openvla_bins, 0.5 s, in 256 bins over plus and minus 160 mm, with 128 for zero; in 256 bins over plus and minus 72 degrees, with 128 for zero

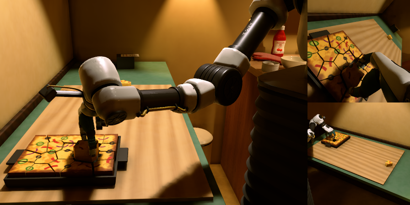R -163 104 719, -2 94 34, -35 -32 88, 62, tips 15 6 124, 24 84 125, 7 82 126, -10 43 56, -22 42 51. Base. Camera 439, 1 -93 -36

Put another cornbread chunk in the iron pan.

128 138 130 128 128 128 126 128 128 128 128 128 128 128 128 128 128 128 128 128 128 128 128 128 128
